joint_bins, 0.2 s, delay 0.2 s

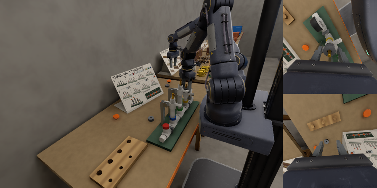R joints 9 33 -6 79 -18 64 7, 522 -361 242, -1 0 -100, 23 97 0, 44. L joints -68 44 -25 112 5 41 96, 304 -67 194, 1 -1 -100, -80 60 -1, 51. Torso joints 595. Base. Camera 19 824 628, 53 -72 -45, -83 -55 -9

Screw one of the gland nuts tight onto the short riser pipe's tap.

128 128 128 128 128 128 128 103 124 131 122 127 135 130 149 118 128 128 128 128
